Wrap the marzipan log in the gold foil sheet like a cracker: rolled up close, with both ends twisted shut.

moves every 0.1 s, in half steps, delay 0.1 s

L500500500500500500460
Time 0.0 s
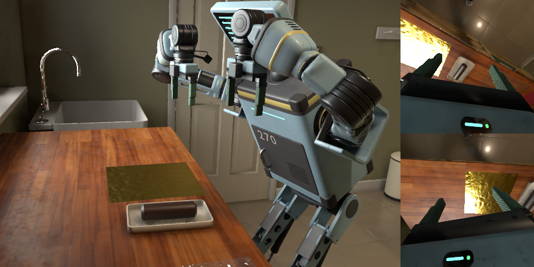C517 R487567568500600500552500414110e466547634 L529555494500600500552500414110e580536449

L492502495500502500500e502496500
L481508488500504500500e504492502
L468512480500506500500e502488504
L458514477500508500500e497488508
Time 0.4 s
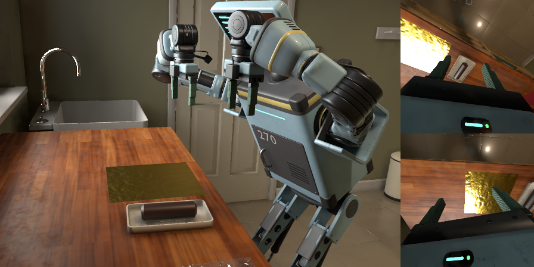C517 R487567569500600500552500414110e466547634 L525556492501600500549500413070e580535449

L452516475500510500500e495486510
L451522473500512500500e491490509
L447524468500512502500
L443530466500512502500
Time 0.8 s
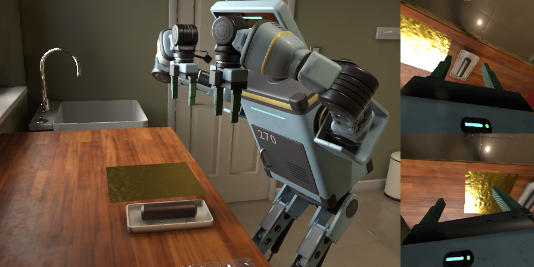C517 R487567569500600500552500414110e466547634 L514561486501600501542500409070e578534451

L441536466500514500500e473510509
L441538466498516500500e476500514
L445540468498516502500
L449544470500516502500
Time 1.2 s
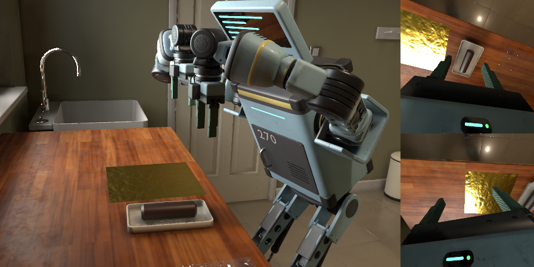C517 R487567569500600500552500414110e466547634 L502569478501600500531500405070e571536454

L453546471500516502500
L459548471500514502500
L462550476500510500500
L468552480498506500500
